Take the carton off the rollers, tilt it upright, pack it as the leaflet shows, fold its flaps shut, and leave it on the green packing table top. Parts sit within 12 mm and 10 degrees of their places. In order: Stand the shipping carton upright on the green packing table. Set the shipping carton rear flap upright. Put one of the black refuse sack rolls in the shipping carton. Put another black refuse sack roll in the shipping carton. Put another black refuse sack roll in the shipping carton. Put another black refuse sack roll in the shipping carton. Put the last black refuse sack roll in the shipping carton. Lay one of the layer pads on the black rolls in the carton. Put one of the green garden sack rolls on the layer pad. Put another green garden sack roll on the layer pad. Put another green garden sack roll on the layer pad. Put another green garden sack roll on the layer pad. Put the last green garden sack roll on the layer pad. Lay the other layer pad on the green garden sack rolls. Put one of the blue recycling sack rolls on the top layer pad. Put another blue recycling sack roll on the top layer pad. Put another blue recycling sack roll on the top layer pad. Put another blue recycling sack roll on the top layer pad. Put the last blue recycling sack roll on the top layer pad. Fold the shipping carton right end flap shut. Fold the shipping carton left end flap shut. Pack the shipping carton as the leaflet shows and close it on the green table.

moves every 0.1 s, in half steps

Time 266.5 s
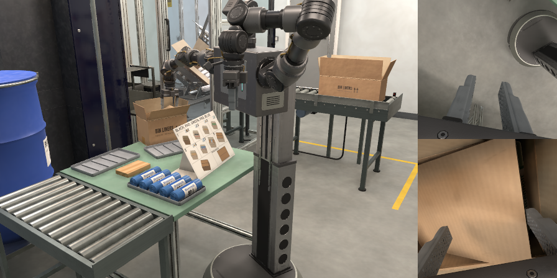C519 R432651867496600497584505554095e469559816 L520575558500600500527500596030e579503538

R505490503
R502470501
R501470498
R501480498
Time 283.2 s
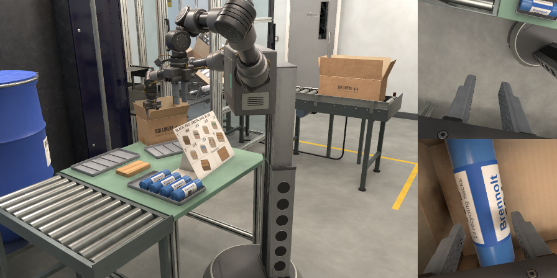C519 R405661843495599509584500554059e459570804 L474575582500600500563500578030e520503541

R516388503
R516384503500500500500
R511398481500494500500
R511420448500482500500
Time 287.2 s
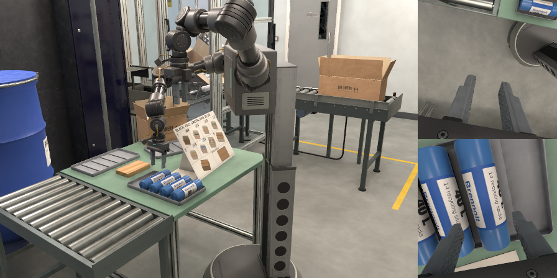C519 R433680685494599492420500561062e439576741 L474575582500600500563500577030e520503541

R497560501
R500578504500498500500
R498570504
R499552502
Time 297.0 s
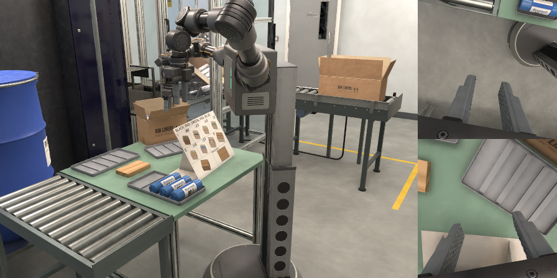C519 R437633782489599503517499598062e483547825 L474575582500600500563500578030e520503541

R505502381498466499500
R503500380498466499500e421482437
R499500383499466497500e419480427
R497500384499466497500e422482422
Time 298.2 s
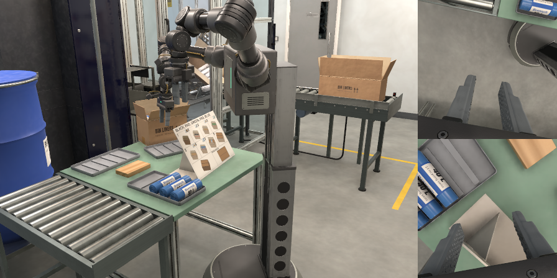C519 R441633712491599495448499586062e443541773 L474575582500600500563500578030e520503541

R519502388498468499500
R520510390498468499500
R519530394499468502500
R516550404499470502500
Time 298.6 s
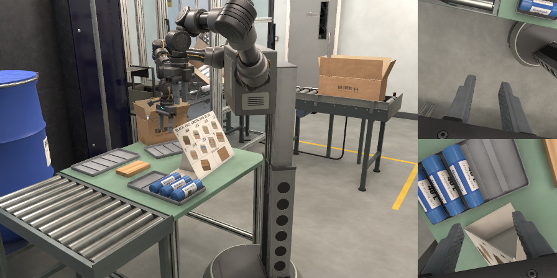C519 R445637690492599493430500572062e438543751 L474575582500600500563500578030e520503541

R512570417500476500500e493552411
R509584429498480499500
R505598447497484501500
R503608466499488502500
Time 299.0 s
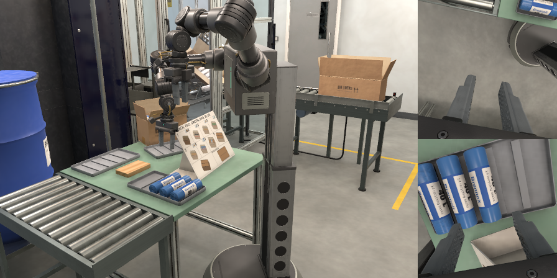C519 R446655676494599492421500562062e437556735 L474575581500600500563500578030e520502540

R500610485
R501610494
R500602500
R500586504
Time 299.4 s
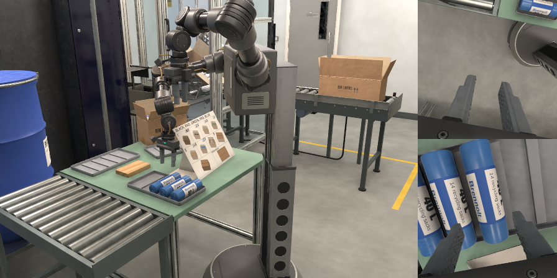C519 R447674674494600492420500560062e439573731 L474575582500600500563500578030e520502540

R498550504
hold
hold
hold
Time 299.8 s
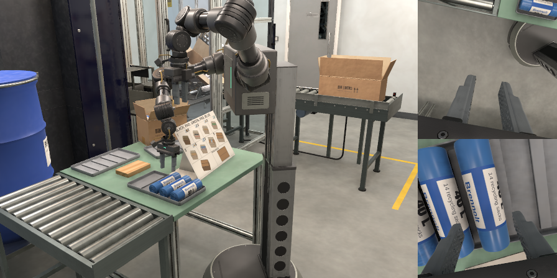C519 R446680675493599492420500560062e440578731 L474575582500600500563500578030e520502540

hold
R499530502
R499560502
R501576503e515550492
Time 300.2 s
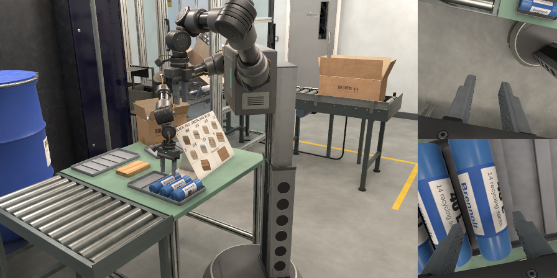C519 R446688675493599492420500560062e442582730 L474575582500600500563500578030e520502540

R499570502500498500500e515544487
R502552501
R502532501
R500514500
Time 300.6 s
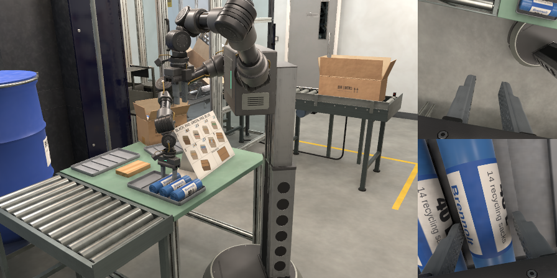C519 R446697675494599492420500560062e444589728 L474575582500600500563500578030e520503541

hold
hold
R500500500498500499460
R500500500498500499460
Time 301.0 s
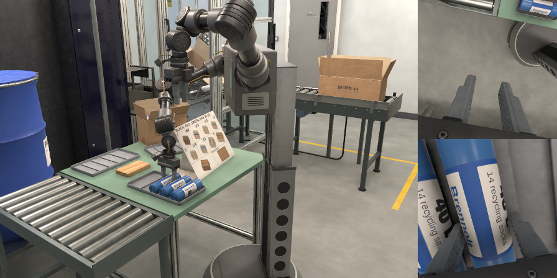C519 R446698675494599491420500560054e444590729 L474575582500600500563500578030e520503541

R502500501500500500460
R502500501500500500490
R502500501500500500490
R499500502500500500490
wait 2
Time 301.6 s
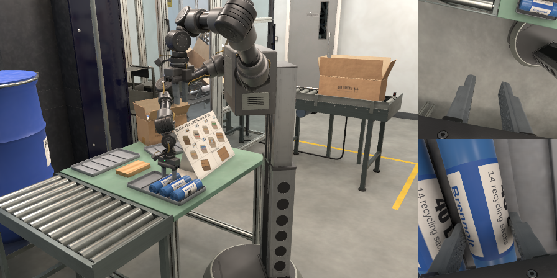C519 R446698675494599491420500560053e444590729 L474575582500600500563500578030e520503541

R500500500
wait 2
R500474500
R500444500
R498412499
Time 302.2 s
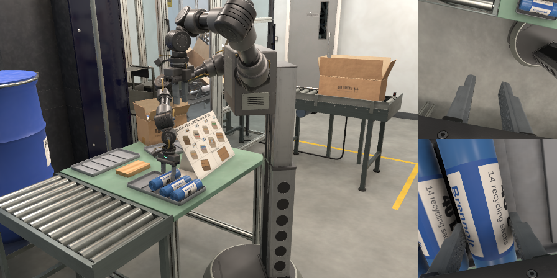C519 R446691675494599491420500560053e443587730 L474575582500600500563500578030e520503541

R500396500
R500386500
R500382500
R500384500e487408505
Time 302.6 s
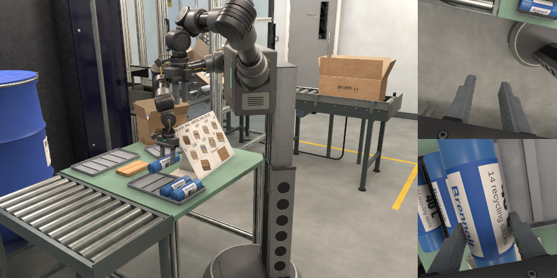C519 R446668675493599491420500560053e439571733 L474575582500600500563500578030e520503541

R500384500
R500384500
R500384500
R500382500
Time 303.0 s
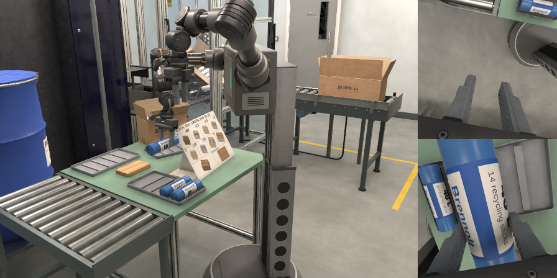C519 R446644675493599491420500560053e437553734 L474575582500600500563500578030e520503541

R500384504500502500500
R497392521501508498500
R491400542501514498500e516406547
R486428573500522500500e518414570
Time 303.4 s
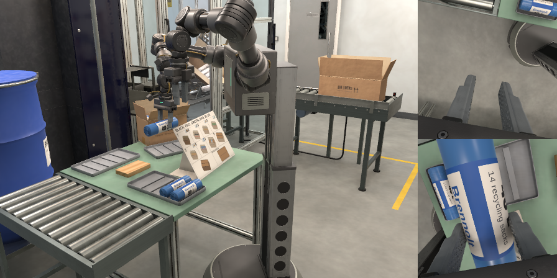C519 R445623680493599492424500565053e439536740 L474575581500600500563500578030e520503541

R483456598500530500500e517442592
R483480611500534500500e514478603
R482492615501536498500e515494609
R480498614500536500500e521498611
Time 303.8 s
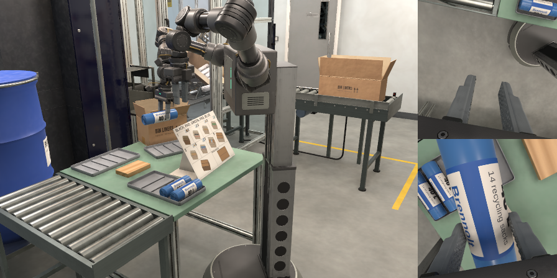C519 R442620703492599494442500581053e443528760 L474575582500600500563500577030e520503540

R482502615500536500500
R483502616500536500500
R484502614500536500500
R482502615502536501500
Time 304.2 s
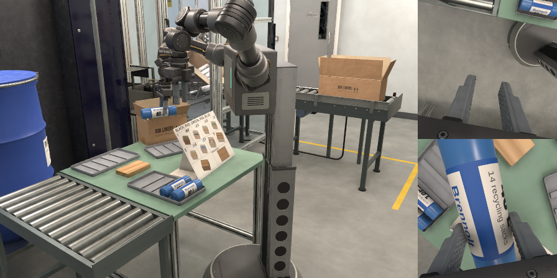C519 R439620723490599495461501592053e449530783 L474575582500600500563500578030e520503540

R482502615502536501500
R482502615500536500500e556508592
R483502613500534500500e560498583
R484502614500534500500e563494573
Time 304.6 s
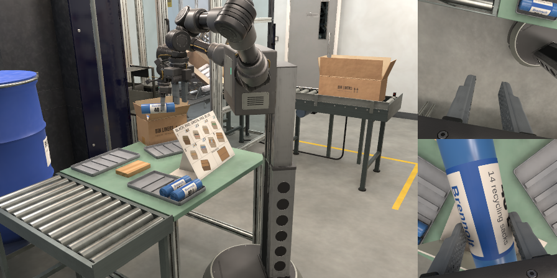C519 R434621749490599498488501599053e460532802 L474575582500600500563500578030e520503540

R484500614502536501500e563500569
R483500616502536501500
R482502615502536501500
R483502613500536500500
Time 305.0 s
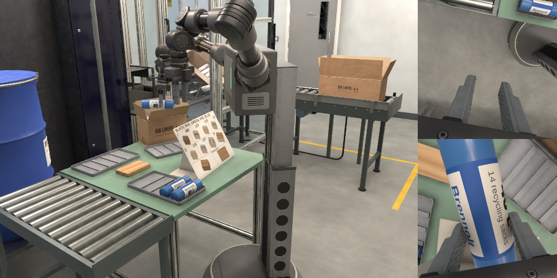C519 R431621772490599501513500599053e473534815 L474575582500600500563500578030e520503541

R483502616502536501500
R483502616502536501500e548516538
R485502612502534501500e541514530
R484502614502536501500e536514526
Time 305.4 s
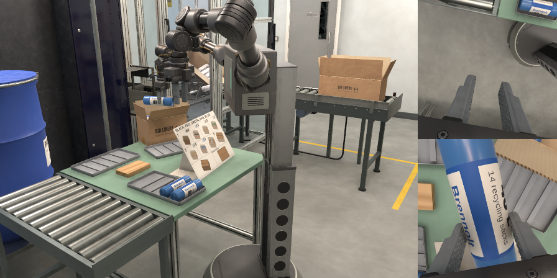C519 R428622796490599503537500593053e483538824 L474574582500600500563500578030e520503541

R486502615502536501500e530514521
R486502615502536501500
R487502613502536501500
R487502613502536501500
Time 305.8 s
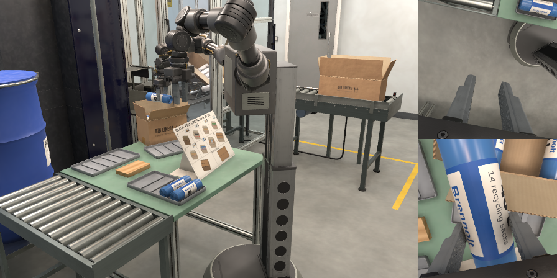C519 R426623819492599506560500580053e488541827 L474575582500600500563500578030e520503541

R489502614502536501500
R487502613502536501500
R487502613502536501500
R488502602502532501500
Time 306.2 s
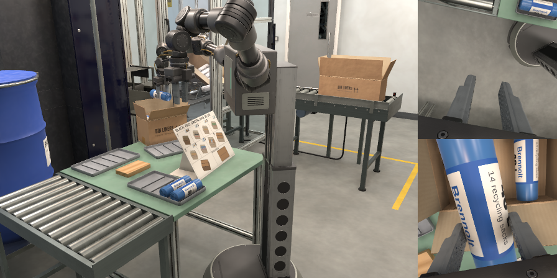C519 R424624839493600507576500565053e487543827 L474574582500600500563500578030e520503541

R489500585502526501500
R490498550502516501500
hold
R498498499
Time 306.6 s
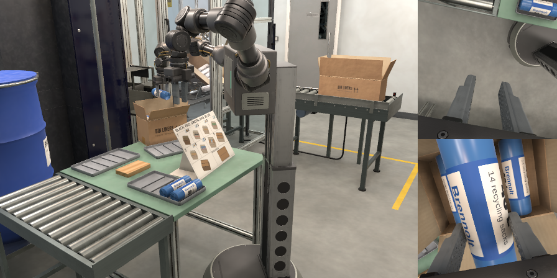C519 R422624851494599508584500554053e482544824 L474575582500600500563500577030e520503541

hold
hold
hold
R498528499
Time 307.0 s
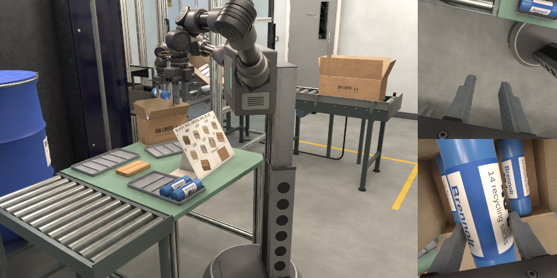C519 R422624851494599508584500555053e482544824 L474574582500600500563500578030e520503541

R497558501
R498582504
R497592507
R496594509502500501500
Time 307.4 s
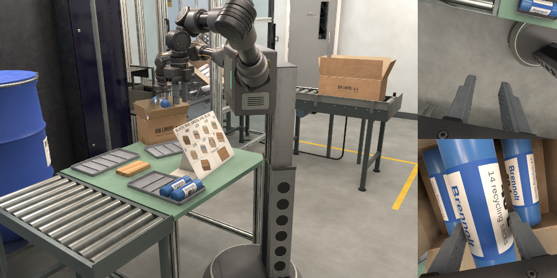C519 R422642852495600508584500555053e480551824 L474575582500600500563500578030e520503541

R495590511e479562488
R494590508e476566485
R499594506e475564482
R499584502
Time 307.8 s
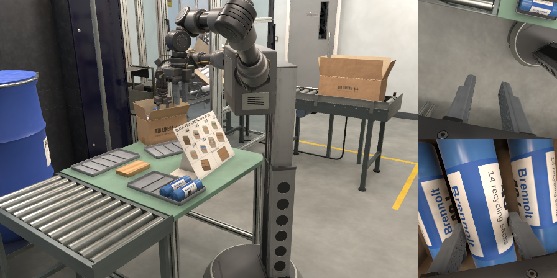C519 R421660854495599509584500555053e475564820 L474575582500600500563500578030e520503540

R504564502
R519540511
R536518523
R546504530
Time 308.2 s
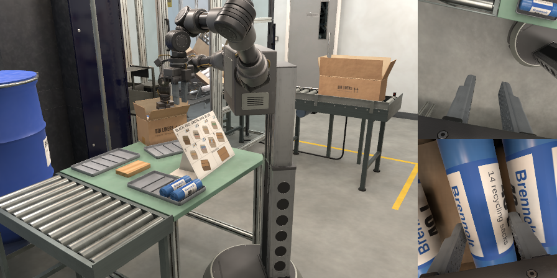C519 R426668857494599509584500555053e476570820 L474575582500600500563500577030e520503541

R543502527
R511500505
R471500482
R444500463
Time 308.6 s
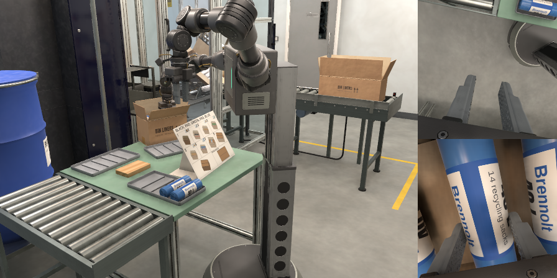C519 R426668857494599509584500555053e478570821 L474574582500600500563500578030e520503541

R442500460
R442498460
R445496466
R459498474
